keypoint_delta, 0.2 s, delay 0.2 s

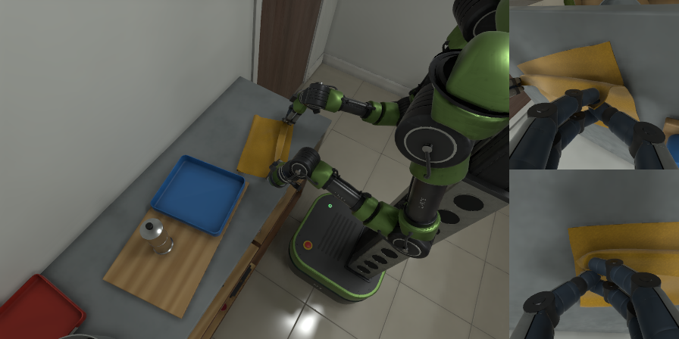R 172 934 818, -37 93 2, -12 -3 -99, 0, tips 0 -2 144, 12 3 147, -12 -1 146. L 108 916 561, -10 76 64, -65 44 -62, 0, tips 0 3 145, 12 -3 147, -12 1 146. Base. Camera 978, 3 85 52, 100 -4 0

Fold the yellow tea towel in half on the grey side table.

R477472517483494494483492485t500525484i500478488m500481489 L480478513479505486484504494t500474483i500522488m500519489 B500500500
